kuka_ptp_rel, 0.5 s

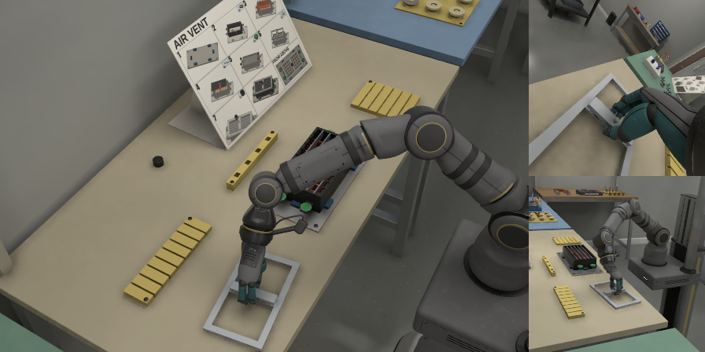R joints -3 48 41 75 7 51 -73, 466 337 877, 0 0 -100, -14 99 0, 17, tips 13 24 105, 20 54 106, 5 54 106. Torso joints 473. Base. Camera 75 924 1922, 36 -60 -71, -86 -50 -2

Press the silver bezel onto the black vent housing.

PTP_REL {A1 -0.05, A2 -2.24, A3 0.45, A4 -1.61, A5 0.35, A6 3.14, A7 1.58}
GRIP(1.8)
